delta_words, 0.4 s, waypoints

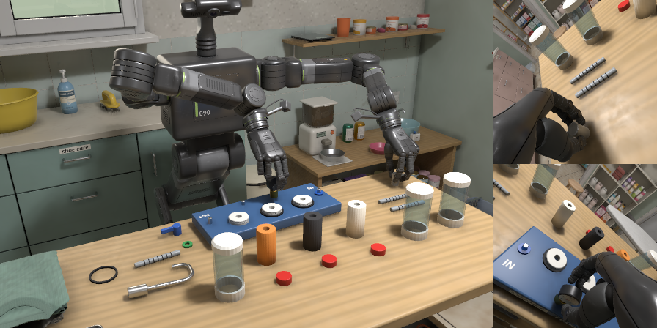R 54 501 1070, 0 100 0, 44 0 -90, 32, tips 15 23 124, 24 70 125, 6 71 125, -10 41 66, -22 39 59. L 408 548 1184, 0 100 0, -41 0 91, 13, tips 14 -31 124, 26 -58 126, 5 -61 125, -10 -43 56, -22 -42 50. Camera 576, -1 39 92, 100 3 0

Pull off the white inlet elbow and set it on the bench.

R away 1 close 12t500506500i500492501m500492501r500499500l500500501 L right 0 tipaway 0 open 10t500506500i500492500m500493500r500501501l500501501
